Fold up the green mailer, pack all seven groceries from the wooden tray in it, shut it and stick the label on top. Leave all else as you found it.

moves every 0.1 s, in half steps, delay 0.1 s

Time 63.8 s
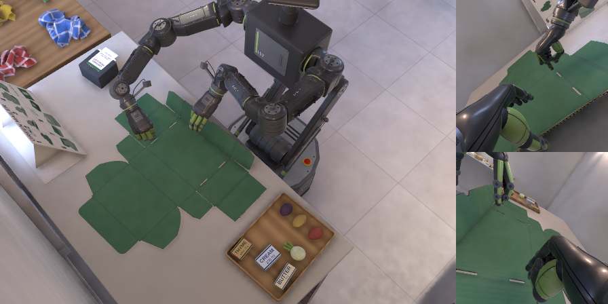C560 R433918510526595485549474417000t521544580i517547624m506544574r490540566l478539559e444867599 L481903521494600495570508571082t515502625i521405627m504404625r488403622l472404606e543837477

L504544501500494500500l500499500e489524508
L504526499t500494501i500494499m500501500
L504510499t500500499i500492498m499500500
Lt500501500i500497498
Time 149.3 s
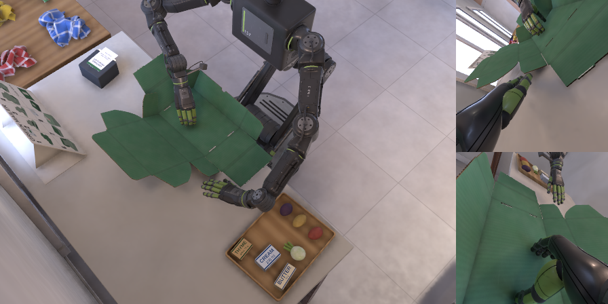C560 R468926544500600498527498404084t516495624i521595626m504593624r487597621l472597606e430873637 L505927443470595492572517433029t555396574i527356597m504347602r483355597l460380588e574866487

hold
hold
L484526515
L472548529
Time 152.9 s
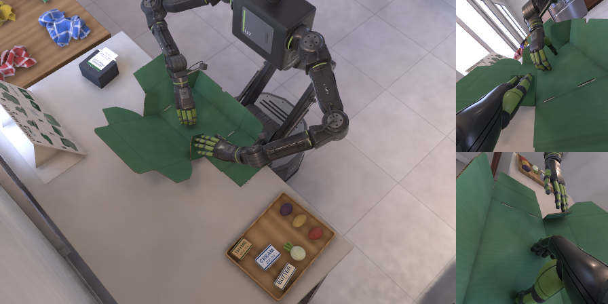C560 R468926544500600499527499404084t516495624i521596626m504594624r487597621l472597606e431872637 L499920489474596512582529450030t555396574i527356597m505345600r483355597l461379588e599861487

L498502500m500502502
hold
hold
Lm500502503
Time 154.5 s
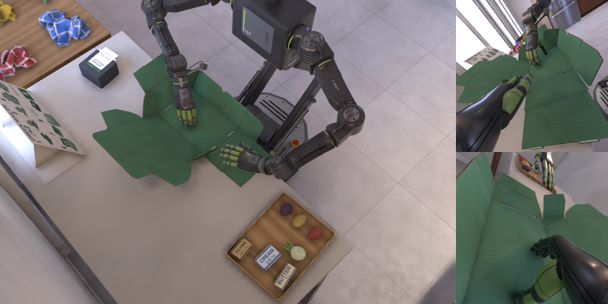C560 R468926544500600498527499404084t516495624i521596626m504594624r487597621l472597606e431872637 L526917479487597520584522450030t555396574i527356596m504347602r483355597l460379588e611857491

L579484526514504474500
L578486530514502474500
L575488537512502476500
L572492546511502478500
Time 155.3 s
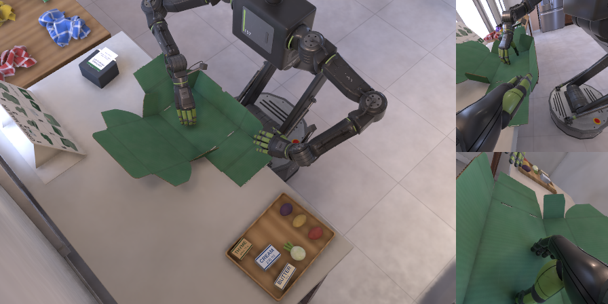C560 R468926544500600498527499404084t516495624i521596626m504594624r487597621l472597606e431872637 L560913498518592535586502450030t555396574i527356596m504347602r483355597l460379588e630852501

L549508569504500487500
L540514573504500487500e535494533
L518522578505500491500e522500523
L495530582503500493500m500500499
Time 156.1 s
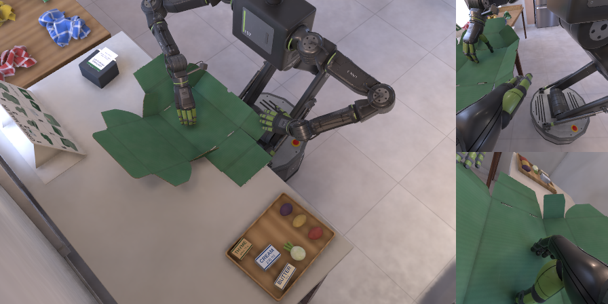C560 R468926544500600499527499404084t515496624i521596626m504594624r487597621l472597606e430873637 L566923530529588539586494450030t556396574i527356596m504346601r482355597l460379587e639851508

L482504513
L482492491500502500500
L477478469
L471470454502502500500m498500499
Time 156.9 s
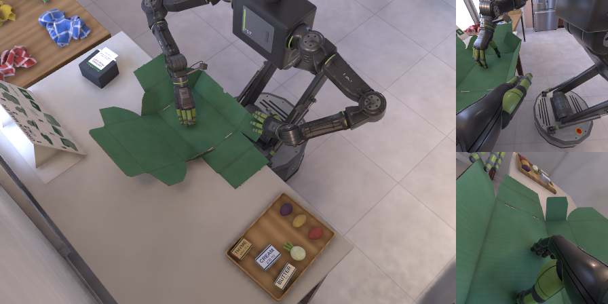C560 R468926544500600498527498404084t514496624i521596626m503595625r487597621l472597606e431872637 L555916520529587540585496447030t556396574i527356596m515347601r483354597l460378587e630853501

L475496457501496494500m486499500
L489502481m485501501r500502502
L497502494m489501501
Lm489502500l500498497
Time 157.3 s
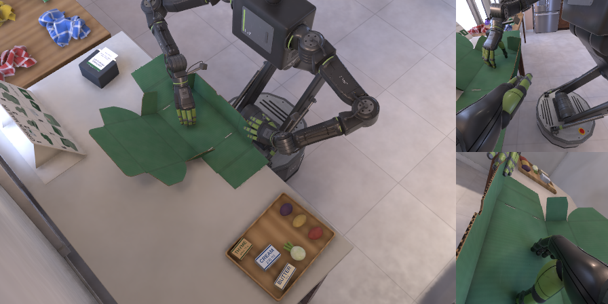C560 R468926544500600498527498404084t514495624i521595626m504595624r487597621l472597606e431872637 L551915513530586542585497447030t555396574i527356596m506346601r481351592l460378587e624854497

Lm490501500
Lm491500499r503505506
Lr504506507
Lr504506508
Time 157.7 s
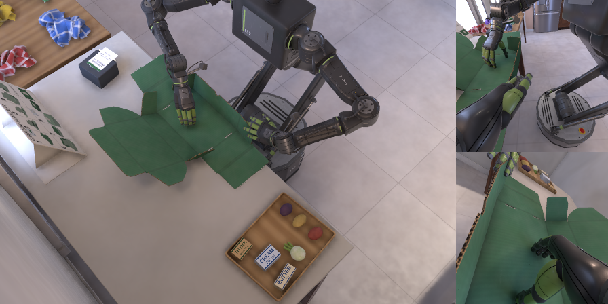C560 R468926544500600498527498404084t514495624i521595626m504595624r487597621l472597606e431872637 L551915513530586542585496447029t555396574i527356596m502348603r480351591l461378587e624854497

L506500497m494500499r505507509
L514494496r505507510
L521488495m495499499r506509511
L523486494m496497497r507510512
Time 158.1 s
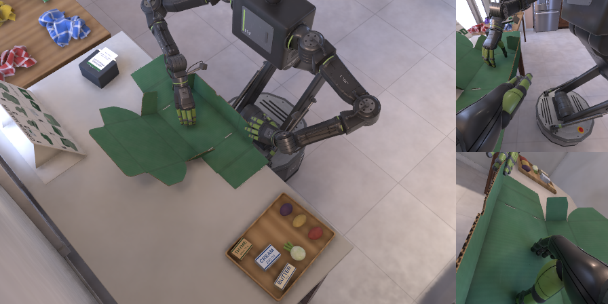C560 R468926544500600498527498404085t514495624i521595626m504595624r487597621l472597606e431872637 L553914513531586541585495447028t555396574i527356596m502349604r479351591l461378587e625853497

L522482488r508510512
L519478481m497497496r508511512
L520472475r508511511
L523464468m497497496r507508508
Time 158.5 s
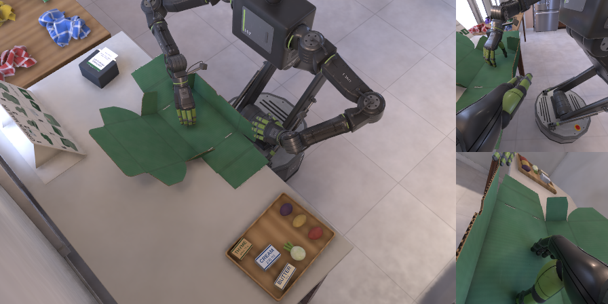C560 R468926544500600498527498404085t514495624i521595626m504594624r487597621l472597606e431872637 L558910511531586541585495447029t555396574i527356596m503348603r482357600l461378587e629852500

L521456466r505506506
L513450466m502500500r498496496
L501448467m504501502r495494494
L491446469r495492491
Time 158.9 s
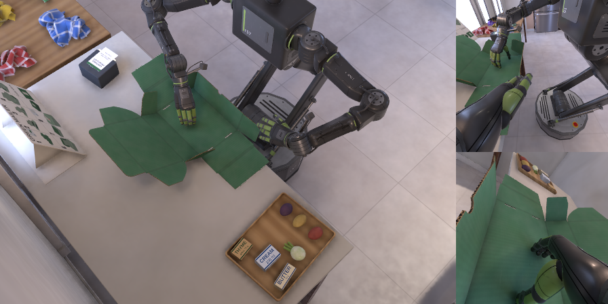C560 R468926544500600498527498404085t514495624i521595626m504594624r487597621l472597606e431872637 L562901503531586542585495448030t556396574i527356596m501345600r487362605l461378587e631851501

L487446472
L486446472m501501501r499497497
L486452476
L489464483
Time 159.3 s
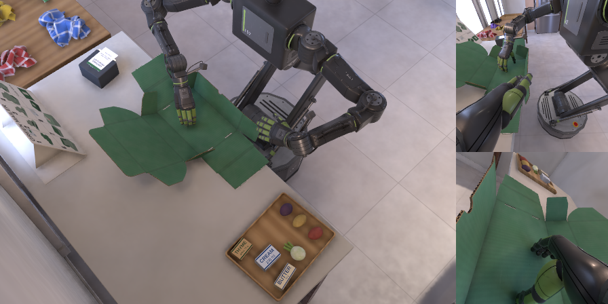C560 R468926544500600498527498404085t514495624i521595626m504594624r487597621l472597606e431872637 L560889497531586542585495448030t555396574i527356596m504346602r483355597l461378587e628850499

L493480491
L495492497
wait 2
Li499500501l500499499
Lt511508505i499505506m500502503
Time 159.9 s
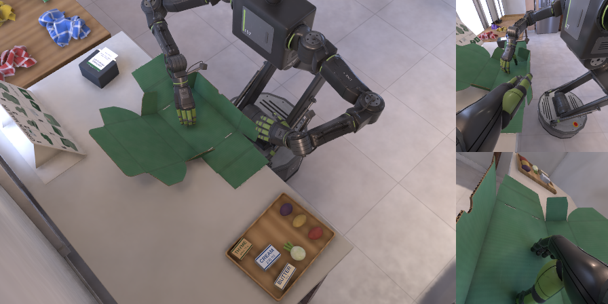C560 R468926544500600498527498404085t514495624i521595626m504594624r487597621l472597606e431872637 L559886495531585542585495448030t555396574i527356596m504347602r483355598l460378587e626850497

Lt523533521i497516516m500512511r501506506l501500500
Lt514563539i496526522m500530520r502516514l503506507
Lt480586545i495527519m500537519r503524518l507511511
Lt442588531i497521512m500534512r504529517l509512511
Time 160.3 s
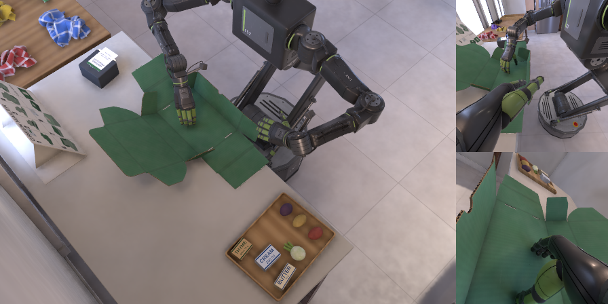C560 R468926544500600498527498404085t514495624i521595626m504594624r487597621l472597606e431872637 L559886495531585542585495448044t576424593i524370611m504359614r484361604l462379588e626850497

Lt445558513i498514507l508512510
Lt465531499m500509501r502514505l505508506
Lt488511497
Lt495505499r500503501
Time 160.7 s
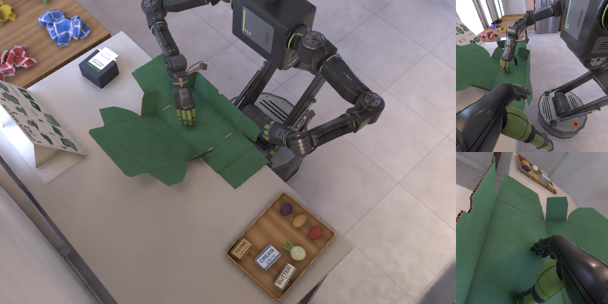C560 R468926544500600498527498404085t514495624i521595626m504594624r487597621l472597606e431872637 L559886495531585542585495448096t520508625i521393624m504393625r487390621l471394601e626850497

L490496500500502502500t497500500i500503501m500503500r500503501l501502501
L469494499499504506500
L447490498498508514500t499494501i500506501m500505500r500505500l500503502
Re502514512 L424486496497512521500t500497501i500504501m500501500r500505500l500503502e454494475
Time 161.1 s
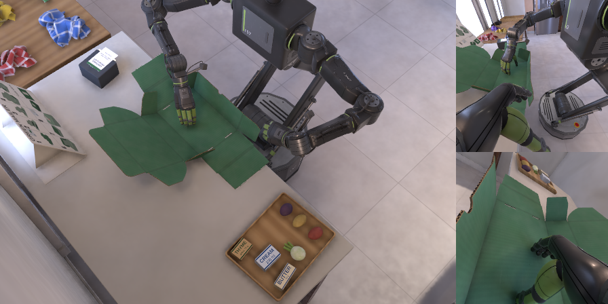C560 R468926544500600498527498404085t514495624i521595626m504594624r487597621l472597606e431872637 L556885495530586541584496447096t515511623i521396625m504396625r488394622l472397603e624850496

L412484493497512523500t500486503i500509501m500504500r500508500l500505503
L410482494496514525500t500495500i500504500m500505500r500505500l500502501
L410484494496514527500i500504500m500510500r500504500l500504502
L410486492496514527500i500503499m500505500r500504500l500504502
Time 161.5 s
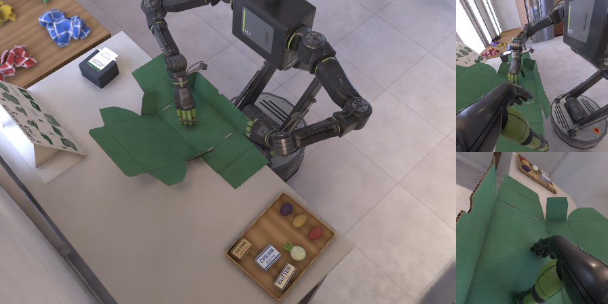C560 R468926544500600498527498404085t514495624i521595626m504594624r487597621l472597606e430872637 L539882493518591537578509439083t515501626i521405626m504400625r488402622l472401605e612849491

L409492490496514527500t500498499i500504500m500505500r500505500l500505502
L411502488496514527500t500495500i500504500m500505500l500504502
L412512483496514527500t500493500i500505500r500505500l500504501e431508488
L416524481496514527500t500494500m500505500r500505500l500506501e428512491
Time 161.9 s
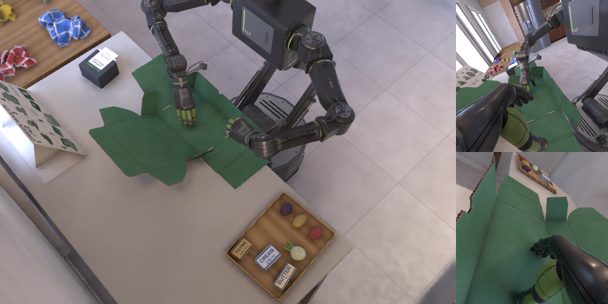C560 R468926544500600498527498404085t514495624i521595626m504594624r487597621l472597606e430872637 L519881490503594533568522430076t515500624i521408625m504407625r488407622l472407608e597850486

L417532476496514527500t500495500i500504500m500505500r500510500l500505501e424518496
L421538474496514527500t500495500i500505500m500505500r500505500l500502500
L423538475496514527500t500495500i500505500m500505500r500505500l500499499
L428546481496514525500t500495500i500505500m500505500r500505500
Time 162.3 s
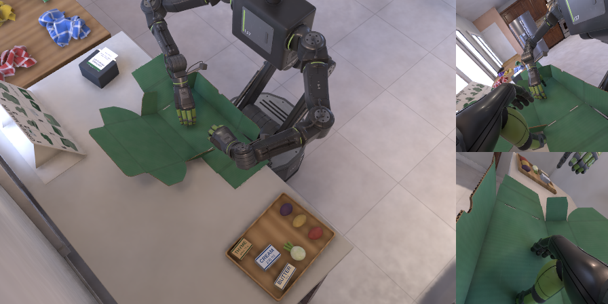C560 R468926544500600498527498404085t514495624i521595626m504594624r487597621l472597606e430872637 L501887485488594531554533423064t515493624i521414625m504414625r488416622l473416611e581854485

L436552490495512523500t500495500i500505500m500505500l499503498
L448566502496508515500t500496500i500505500m500505500r500504500
L461572512497504509500t500496500m500504500l499498499
L476558516t501490499i500505499l500496499
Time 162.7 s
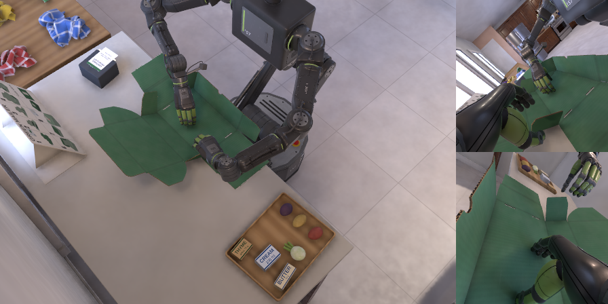C560 R468926544500600498527498404085t514495624i521595626m504594624r487597621l472597606e430872637 L487899482476592531542539418052t515487624i521420625m504420625r488420622l473420610e565861488

L488536512t500499500i500501500l500500499e492510503
L495514505t500500501l500502500e498500500
L498502502t500503501l500502500
Lt500501500l500501500
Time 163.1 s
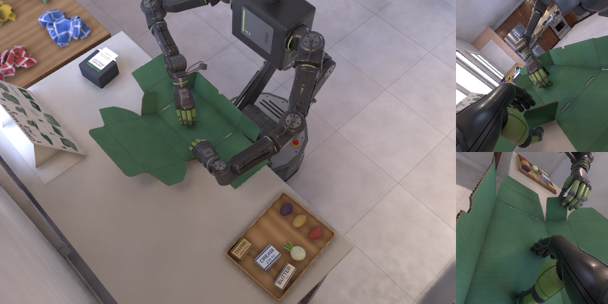C560 R468926544500600498527498404085t515495624i521595626m504594624r487597621l472597606e430872637 L483908484475592531541539417046t515483624i521423625m504422625r488421622l473419609e562865489

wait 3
L500498502
hold
hold
Lt500498500i500502500m500502500r500503500l500503500
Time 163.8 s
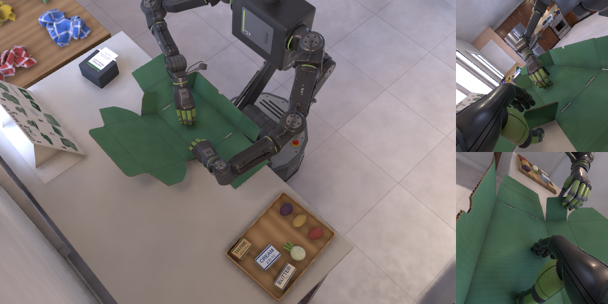C560 R468926544500600498527498404085t515495624i521595626m504594624r487597621l472597606e430872637 L483908484474592531541539417047t515484624i521422625m504422625r488421622l473420609e562865489

Lt500495500i500505500m500505500r500505500l500506500
Lr500505500
Lt500495500i500505500m500505500r500505500l500506500
Lt500496500i500505500m500505500r500505500l500505500
Lt500496500i500505500m500505500r500505500l500505500
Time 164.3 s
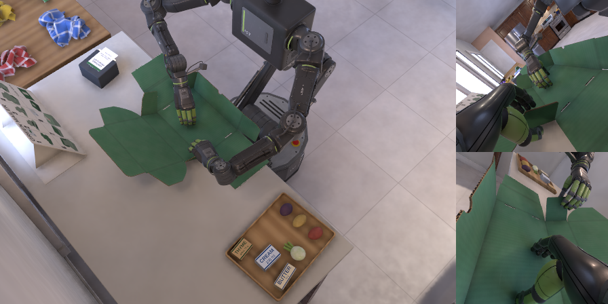C560 R468926544500600498527498404085t515495624i521595626m504594624r487597621l472597606e430872637 L483908484474592531541539417037t515480624i521427625m504427625r488426622l472426609e562865489

Lt500496500i500505500m500505500r500505500l500505500
Lt500496500i500505500m500505500r500505500l500505500
Lt500496500i500505500m500505500r500505500l500505500
Lt500496500i500505500m500505500r500505500l500505500
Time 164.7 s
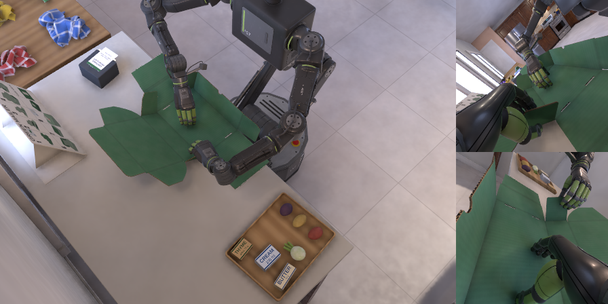C560 R468926544500600498527498404085t515495624i521595626m504594624r487597621l472597606e430872637 L483908484474592531541539417027t515475624i521433625m504433625r488433622l472432609e562865489

Lt500495500i500505500m500505500r500505500l500505500
Lt500495500i500505500m500505500r500505500l500505500
Lt499495500i500505500m500505500r500505500l500505500
Lt499495500i500505500m500505500r500505500l500505500
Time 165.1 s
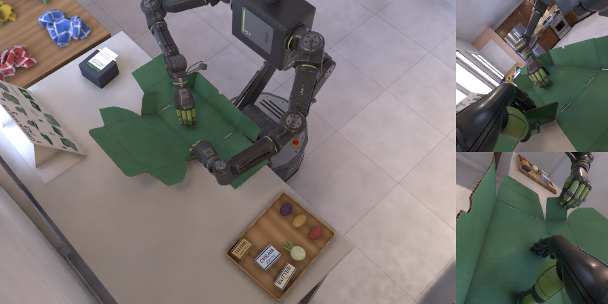C560 R468926544500600498527498404085t515495624i521595626m504594624r487597621l472597606e430872637 L483908484474592531541539417015t516470624i521439626m504439625r488439622l472438609e562865489

Lt500495500i500506500m499505500r500505500l500505500
Lt500495500i500506500m499505500r500506500l501505500
Lt500495500i500506500m500505500r500506500l501504500
Lt500495500m500504500
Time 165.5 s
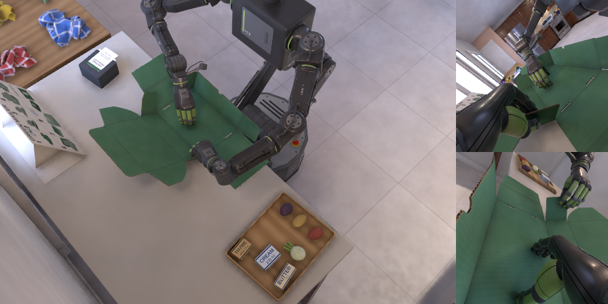C560 R468926544500600498527498404085t515495624i521595626m504594624r487597621l472597606e430872637 L483908484474592531541539417003t515464625i521446626m504445626r488445622l472445609e562865489

Lt500496499i500503499m500501499r500502499l500505500
Lt501489496i500505497m500502498r500503499
Lt502482493i500508496m501503497r500503498
Lt502482493m501504498
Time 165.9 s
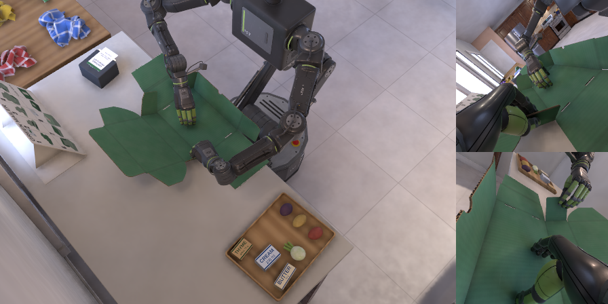C560 R468926544500600498527498404085t515495624i521595626m504594624r487597621l472597606e430872637 L483908484474592531541539417000t515463625i521449626m504447625r488447622l472450609e562865489

Li499509497m500505498r501504498
Lm500505498
hold
Lr500503498
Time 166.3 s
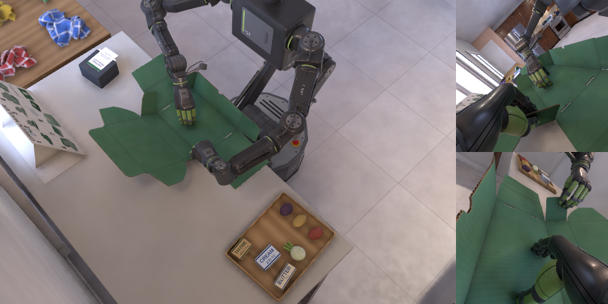C560 R468926544500600498527498404085t515495624i521595626m504594624r487597621l472597606e430872637 L483908484474592531540539417000t515461624i521449626m504447625r488447622l472451609e562865489

L499496506495498497500
L498494512491496493500
L499492518488494490500
L497490523486492486500
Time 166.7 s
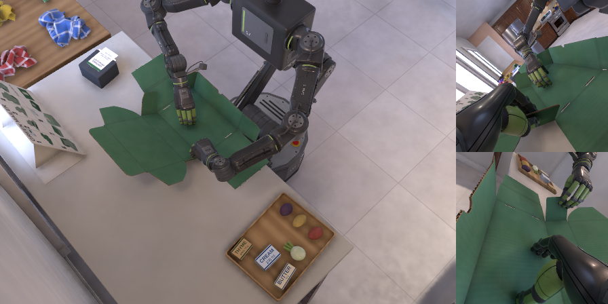C560 R468926543500600498527498404085t515495624i521595626m504594624r487597621l472597606e430872637 L483908486477594526543534416000t515461624i521449626m504448625r487447621l472451609e564864488

L498492525483490484500
L498494525483488484500
L500496524484486486500i499510496r501501500
L498496527486486486500
